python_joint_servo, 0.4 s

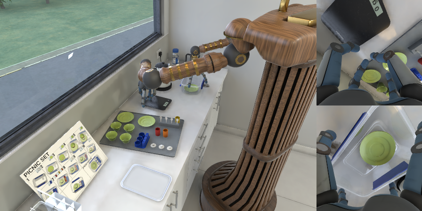R joints 28 72 -102 78 74 -75 19, 740 -107 77, 0 0 -100, 82 57 0, 195, tips 0 -122 172, 147 0 157, 0 122 173, -146 0 157. L joints 61 75 -103 90 74 -78 73, 689 415 119, 0 0 -100, -77 -64 0, 13, tips 0 17 179, 52 0 178, 0 -15 179, -102 0 179. Torso joints 503. Base. Camera -592 1204 1102, 67 -47 -57, -58 -81 -2
right.servo_j([0.496, 1.252, -1.786, 1.370, 1.289, -1.304, 0.340])
right.gripper.move(0.195)
right.move_thumb(0.000, -0.122, 0.172)
right.move_index(0.147, 0.000, 0.157)
right.move_middle(0.000, 0.122, 0.173)
right.move_ring(-0.146, 0.000, 0.157)
left.servo_j([1.062, 1.302, -1.792, 1.572, 1.290, -1.358, 1.268])
left.gripper.move(0.013)
left.move_thumb(0.000, 0.017, 0.179)
left.move_index(0.052, 0.000, 0.178)
left.move_middle(0.000, -0.015, 0.179)
left.move_ring(-0.102, 0.000, 0.179)
torso.move(0.503)
base.move(0.000, 0.000, 0.000)

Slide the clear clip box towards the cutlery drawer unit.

right.servo_j([0.498, 1.252, -1.786, 1.373, 1.286, -1.303, 0.343])
right.gripper.move(0.181)
right.move_thumb(0.000, -0.097, 0.179)
right.move_index(0.146, 0.000, 0.158)
right.move_middle(0.000, 0.099, 0.179)
right.move_ring(-0.146, 0.000, 0.158)
left.move_index(0.052, 0.001, 0.178)
left.move_ring(-0.103, 0.000, 0.179)
